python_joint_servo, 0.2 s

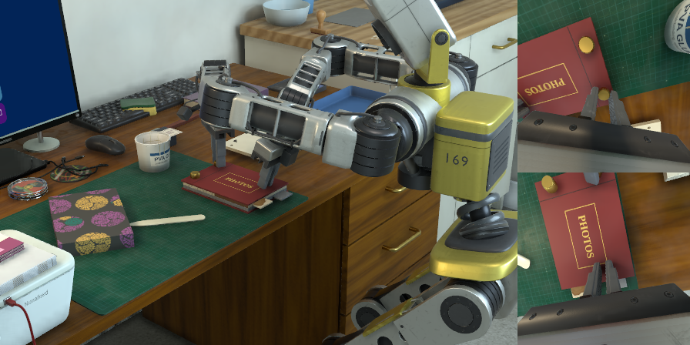R joints 94 -1 -94 104 -106 94 -66, 361 75 41, 34 -5 -94, -15 -99 0, 9. L joints 99 11 -102 70 102 -83 108, 515 30 44, 0 0 -100, 78 -63 0, 21. Torso joints 228. Base. Camera -524 1561 843, 47 -78 -41, -86 -52 -1
right.servo_j([1.635, -0.020, -1.637, 1.821, -1.848, 1.635, -1.151])
right.gripper.move(0.009)
left.servo_j([1.725, 0.193, -1.788, 1.213, 1.784, -1.450, 1.881])
left.gripper.move(0.021)
torso.move(0.228)
base.move(0.000, 0.000, 0.000)

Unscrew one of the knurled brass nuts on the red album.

right.servo_j([1.625, -0.021, -1.650, 1.818, -1.858, 1.626, -1.150])
right.gripper.move(0.010)
left.servo_j([1.728, 0.193, -1.804, 1.217, 1.792, -1.434, 2.373])
left.gripper.move(0.000)
torso.move(0.231)
